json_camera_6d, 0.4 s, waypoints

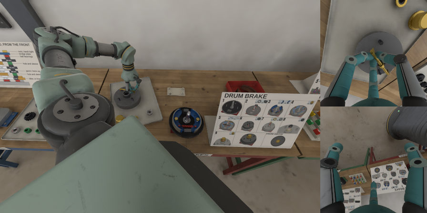R 524 249 93, 0 59 81, -67 -60 44, 142, tips 0 -82 147, 71 41 147, -71 41 147. L -173 -102 793, -4 68 73, -29 69 -66, 2, tips 0 14 146, 6 -4 144, -5 -4 145. Base. Head 48 54. Camera 682, 0 -59 -81
{"right": {"position": [0.524, 0.249, 0.093], "rotation": [-0.743, 0.542, -0.392, -0.669, -0.602, 0.436], "gripper": 0.142, "thumb": [0.000, -0.082, 0.147], "index": [0.071, 0.041, 0.147], "middle": [-0.071, 0.041, 0.147]}, "left": {"position": [-0.173, -0.102, 0.793], "rotation": [0.956, 0.237, -0.175, -0.292, 0.689, -0.663], "gripper": 0.002, "thumb": [0.000, 0.014, 0.146], "index": [0.006, -0.004, 0.144], "middle": [-0.005, -0.004, 0.145]}, "base": [0.000, 0.000, 0.000], "head": [0.836, 0.942]}

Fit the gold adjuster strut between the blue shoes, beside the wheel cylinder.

{"right": {"position": [0.524, 0.250, 0.093], "rotation": [-0.744, 0.542, -0.391, -0.669, -0.602, 0.436], "gripper": 0.142, "thumb": [0.000, -0.082, 0.147], "index": [0.071, 0.041, 0.147], "middle": [-0.071, 0.041, 0.147]}, "left": {"position": [-0.142, -0.111, 0.753], "rotation": [0.956, 0.236, -0.175, -0.292, 0.689, -0.664], "gripper": 0.003, "thumb": [0.000, -0.002, 0.137], "index": [-0.010, 0.006, 0.133], "middle": [0.014, 0.007, 0.131]}, "base": [0.000, 0.000, 0.000], "head": [0.836, 0.942]}
